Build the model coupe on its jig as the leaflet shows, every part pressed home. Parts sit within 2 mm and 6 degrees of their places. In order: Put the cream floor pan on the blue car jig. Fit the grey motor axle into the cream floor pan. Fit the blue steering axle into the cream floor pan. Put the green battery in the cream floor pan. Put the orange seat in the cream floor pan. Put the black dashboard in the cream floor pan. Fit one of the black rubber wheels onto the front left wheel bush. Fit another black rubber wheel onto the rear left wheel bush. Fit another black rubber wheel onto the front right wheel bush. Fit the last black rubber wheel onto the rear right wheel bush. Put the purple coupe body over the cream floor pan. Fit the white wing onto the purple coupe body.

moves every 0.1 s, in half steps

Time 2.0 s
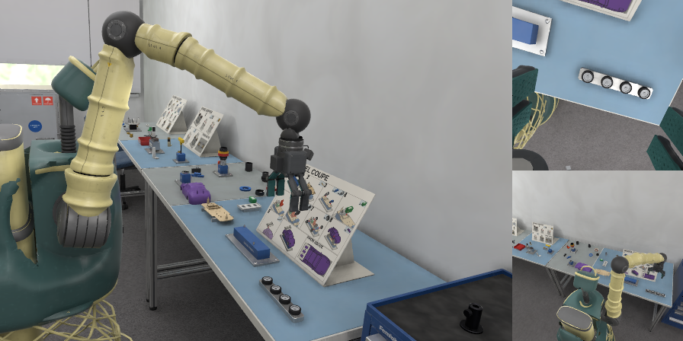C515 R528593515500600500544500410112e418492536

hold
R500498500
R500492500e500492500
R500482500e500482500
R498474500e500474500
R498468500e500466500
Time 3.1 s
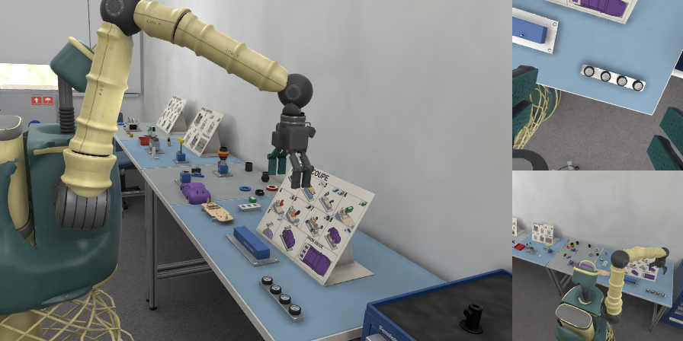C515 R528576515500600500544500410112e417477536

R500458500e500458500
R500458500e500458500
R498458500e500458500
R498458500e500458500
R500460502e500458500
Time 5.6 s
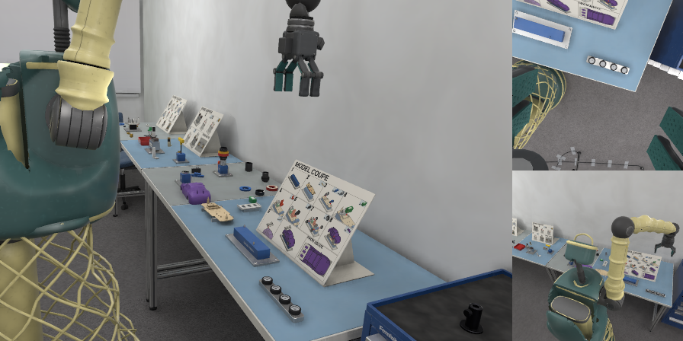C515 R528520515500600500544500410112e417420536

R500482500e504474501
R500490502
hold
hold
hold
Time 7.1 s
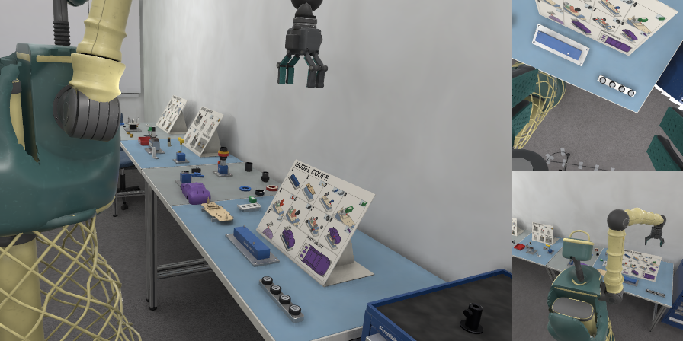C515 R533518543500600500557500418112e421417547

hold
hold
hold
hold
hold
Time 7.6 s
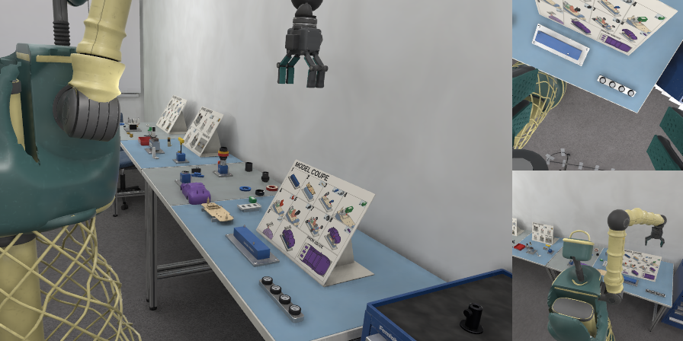C515 R533518542500600500557500418112e421417546

hold
hold
hold
hold
B500500505
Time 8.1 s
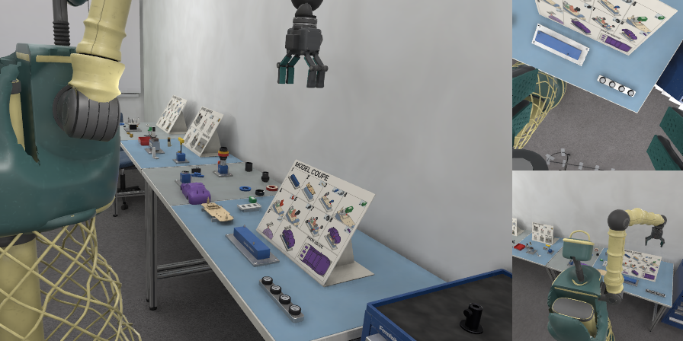C515 R533518542500600500557500418112e421417546

B500500514
B500500525
R499500506 B500500535
B500500544
B500500553
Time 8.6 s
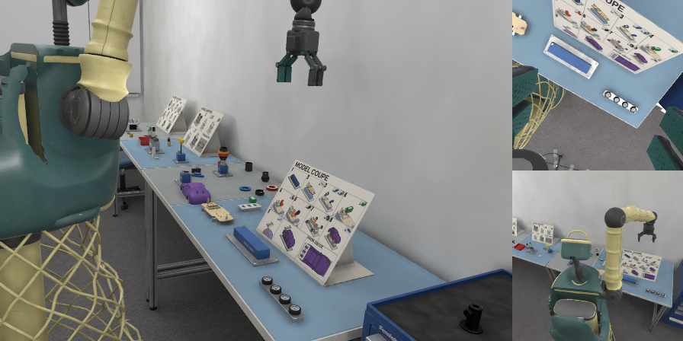C515 R534518566500600500567500426112e422417554

R499498502 B500500560
B500500566
B500500572
R499500502 B500500576
B500500577
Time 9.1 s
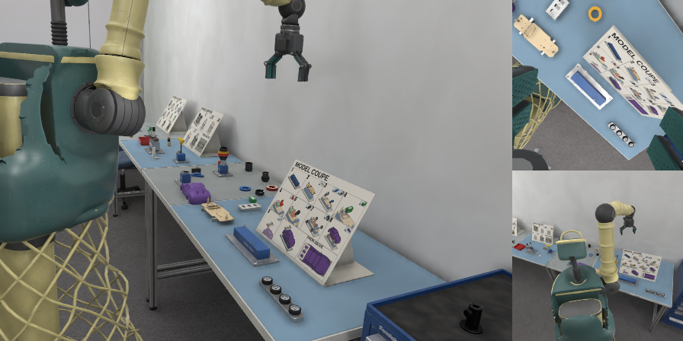C515 R526518615500600500585500447112e422417573

B500500577
B500500576
B500500574
B500500570
B500500564
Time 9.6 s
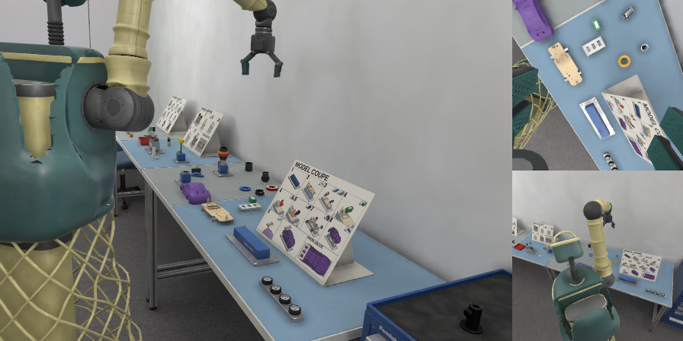C515 R504518662500600500596500473112e415417593

B500500557
B500500550
B500500541
R501498498 B500500531
B500500520
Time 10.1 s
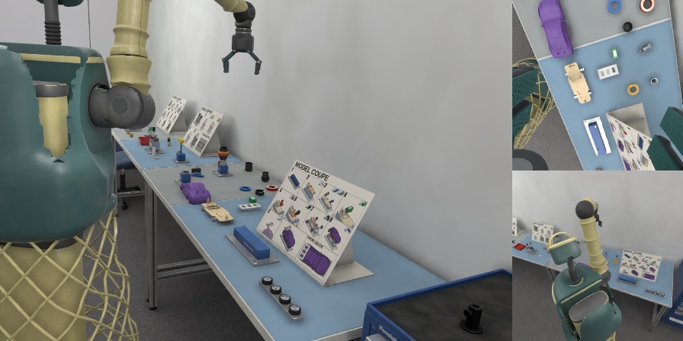C515 R486518686500600500599500488112e409417604

R501500496 B500500510
R501500496
hold
hold
hold
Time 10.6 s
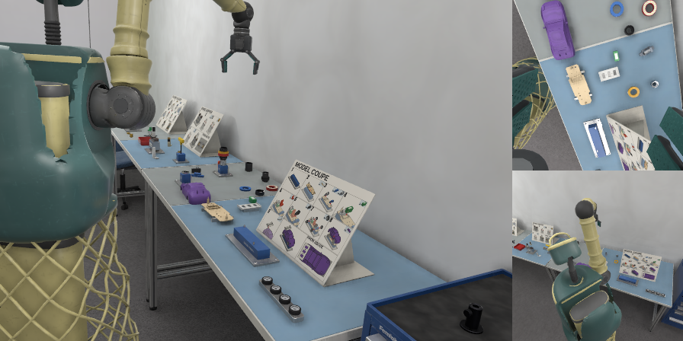C515 R485518687500600500599500490112e408417605

B500500502
B500500510
B500500522
R497500503 B500500535
B500500548
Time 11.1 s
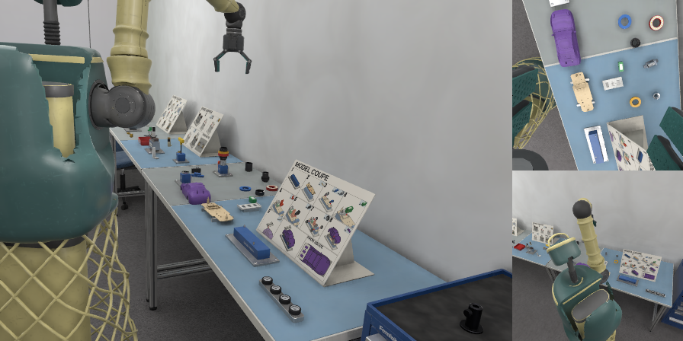C515 R477518695500600500600500496112e406417608

R495500503 B500500558
B500500565
B500500570
R498498500 B500500573
B500500572
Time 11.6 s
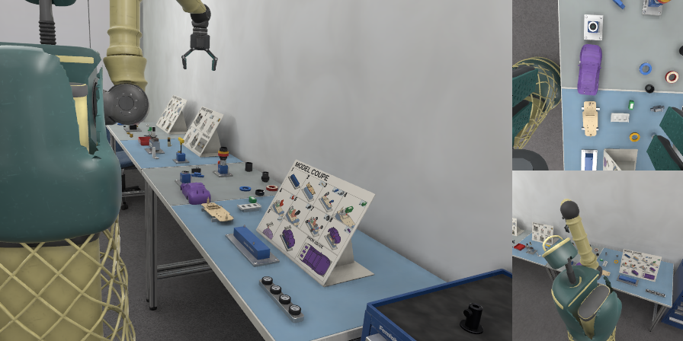C515 R435518725500600500597500524112e392417621

B500500569
B500500563
B500500554
B500500543
R501500498 B500500531
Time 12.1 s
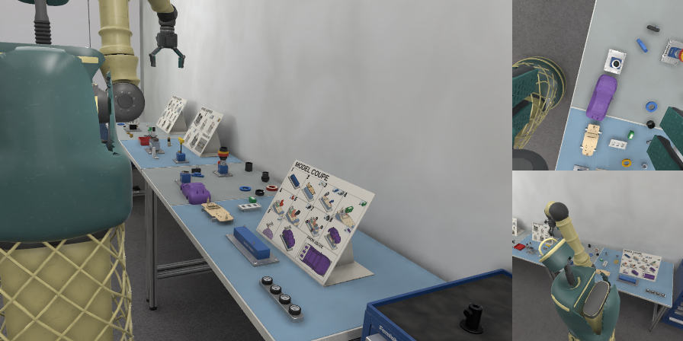C515 R401518739500600500591500542112e378417629

R503500497 B500500517
R505498497 B502500505
B509500500
B519500499
B530500499
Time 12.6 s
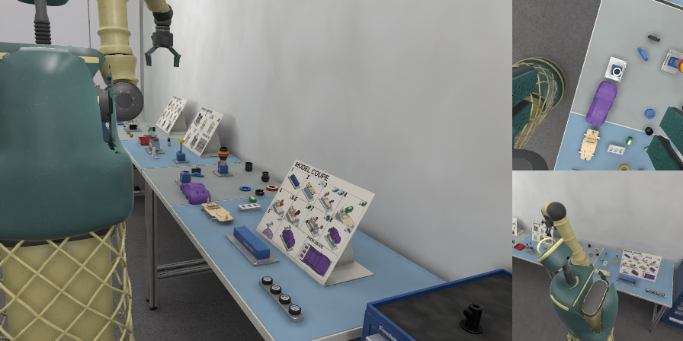C515 R394517744500600500589500545112e374417633

B539500499
B547500499
B554500499
B560500499
B564500500
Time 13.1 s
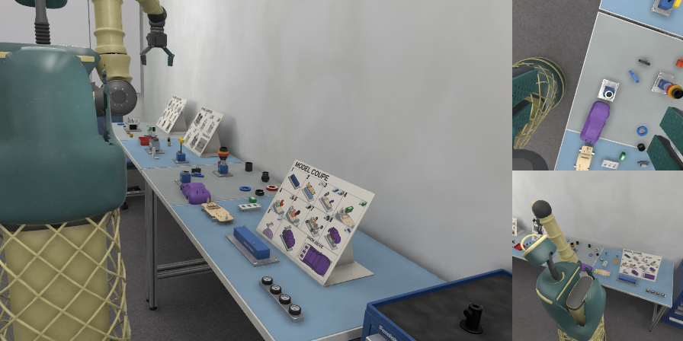C515 R383517767500600500589500545112e362417657

B564500500
B564500500
B562500500
B557500499
B551500499
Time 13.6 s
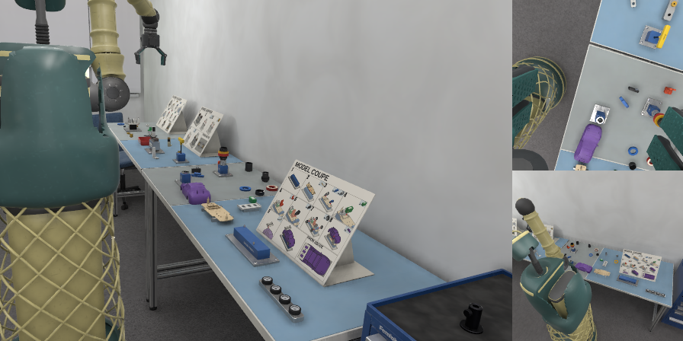C515 R366518801500600500589500545112e347417688

B543500500
B534500500
B525500500
B514500500
R501498496 B504500498
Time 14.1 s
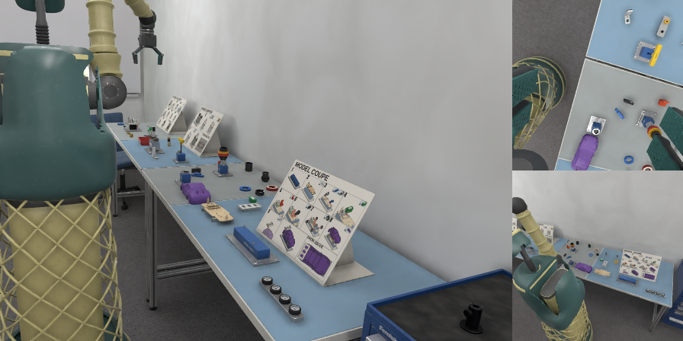C515 R360518814500600500589500545112e339417703

B500500493
B499500484
B499500474
R502502501 B500500465
B500500457
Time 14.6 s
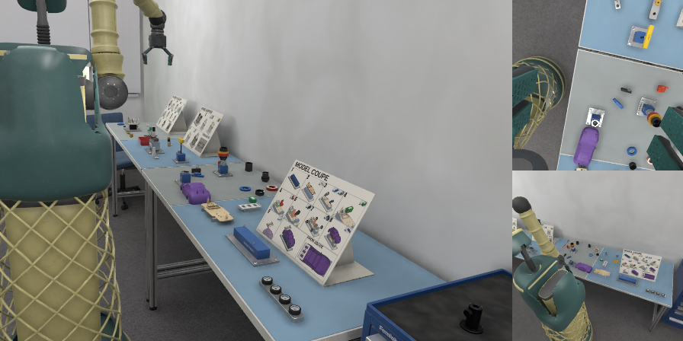C515 R376518809500600500593500536112e345417701

B499500449
R501498496 B499500442
B500500436
B500500431
R500500500 B500500427
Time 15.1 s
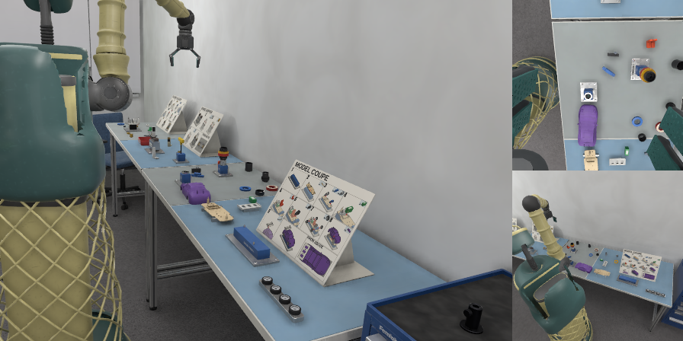C515 R416518788500600500599500513112e359417692

B500500424
B500500422
R500498498 B500500421
B500500420
B500500421
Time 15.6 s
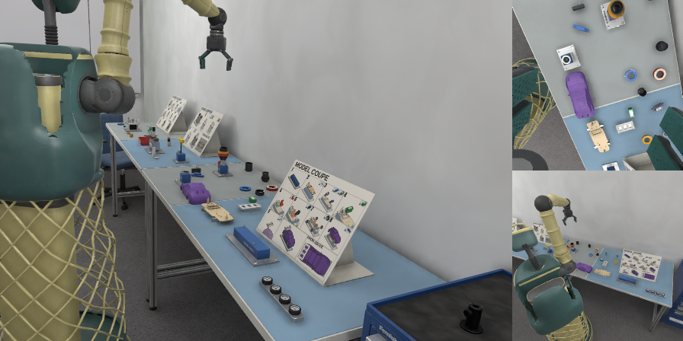C515 R458518750500600500598500482112e374417675

B500500425
B500500428
B500500432
B500500438
B500500444
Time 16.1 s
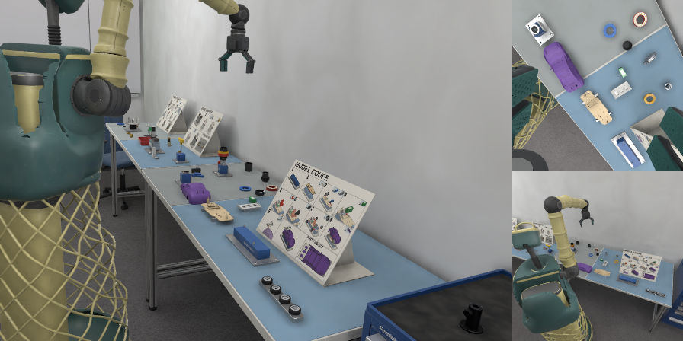C515 R481518712500600500591500459112e382417658

B500500451
R497500503 B500500459
B500500467
B500500476
R499498502 B500500485
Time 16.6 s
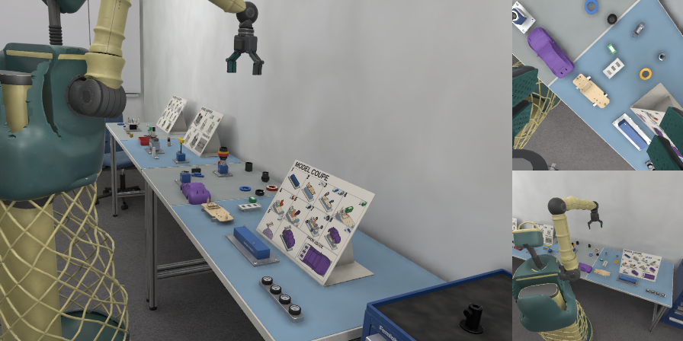C515 R490518686500600500584500446112e384417648

R499498504
hold
hold
hold
hold
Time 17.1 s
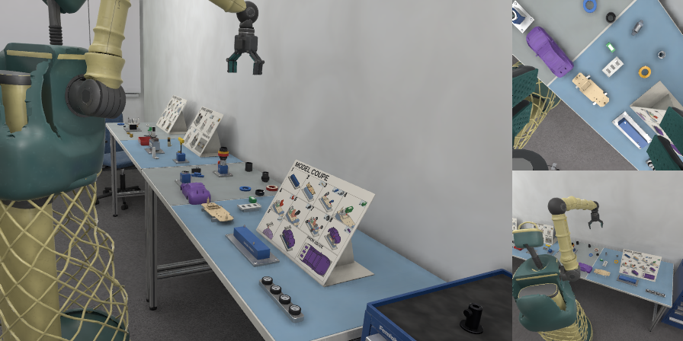C515 R490518685500600500584500445112e384417647

R498508492500508500500e493502516
R497518486500516500500e485506534
R493528481500524498500e481510550
R492536475500530498500
R494538473500532498500
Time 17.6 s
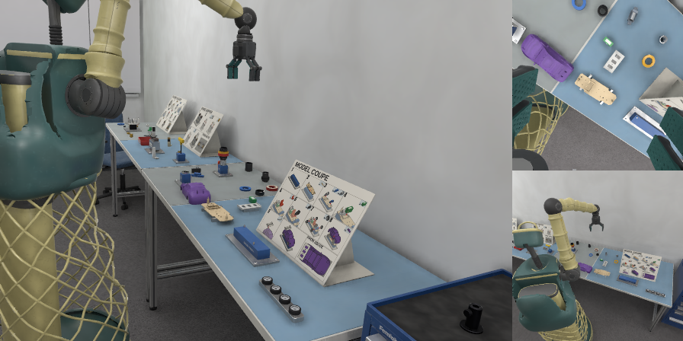C515 R489525681501600500571500429112e381419656

R495538470500532498500e493510530
R497538470500532498500
R494538473500530498500
R494538473500532498500
R496536472500532498500
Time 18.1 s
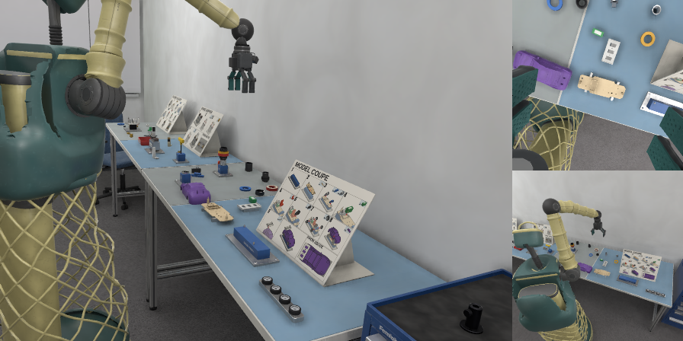C515 R488535673502600500548499413112e381421663

R496538472498532499500
R496540472498532499500
R494540473500532498500e509514531
R494540473500530498500
R496538472500530498500
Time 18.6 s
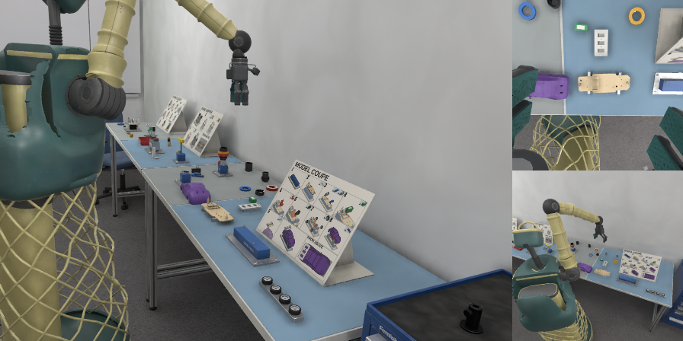C515 R487546665503600498519498402112e383424671

R496540472500532498500
R496538472500532498500
R494538473500532498500
R494538473500532498500
R495540470500532498500e523518529
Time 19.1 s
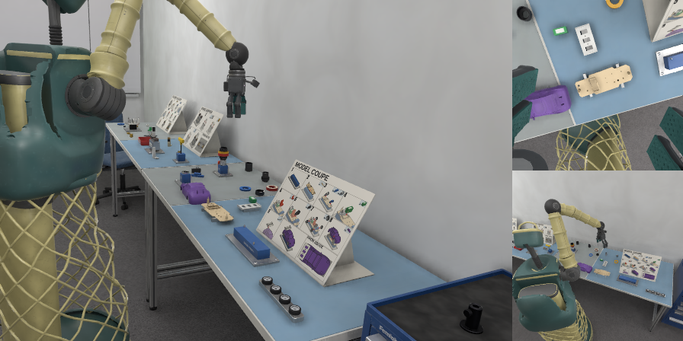C515 R486558657504600497485498401112e388428677

R496540472500530498500
R496538472498530500500
R496538472500532498500
R496538474500532498500
R496538472500532498500
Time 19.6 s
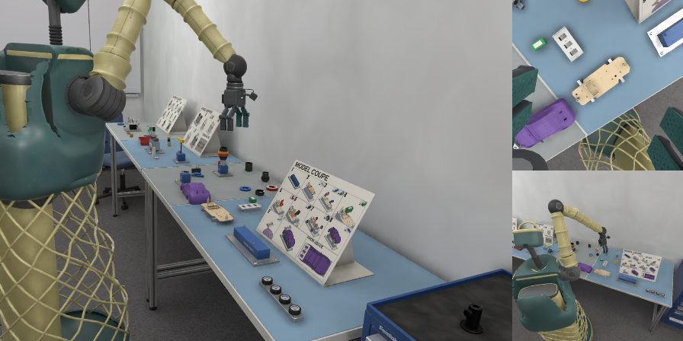C515 R485568650504600496458498409112e396432682

R496538472500532498500
R496538472500532498500
R494538473500530498500
R494538473500530498500e535522518
R495538470498532499500
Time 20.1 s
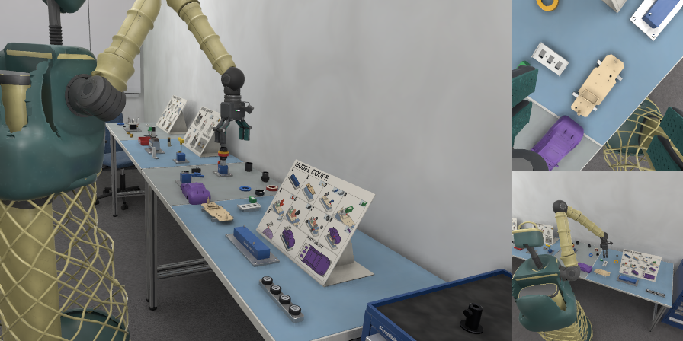C515 R484580641504600495430499428112e406437686

R496538472498532499500
R496538474500532498500
R496538472500532498500e543508484
R493538471500530498500
R494534473500528500500
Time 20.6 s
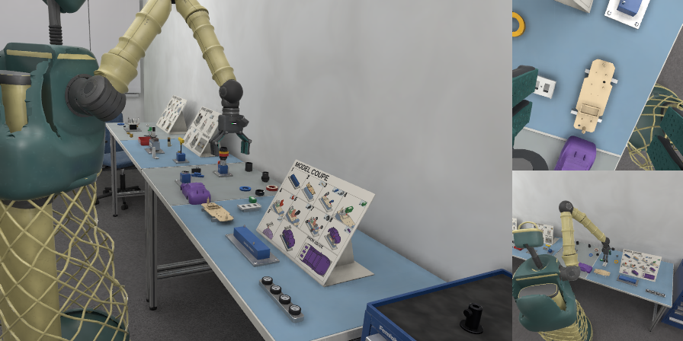C515 R482591633503600493412499453112e418441685

R495528479500526500500
R496522484500520498500
R497514488500514498500
R496506493
R499502496500502500500
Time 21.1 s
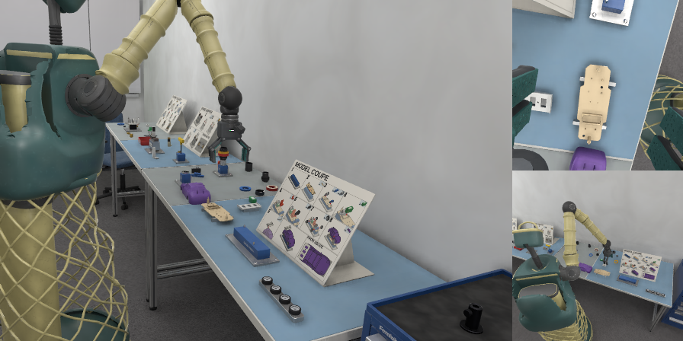C515 R482596629503600493406500466112e424444685

hold
R499498502
R497500505
R490510517502498501500
R481524531507498503500
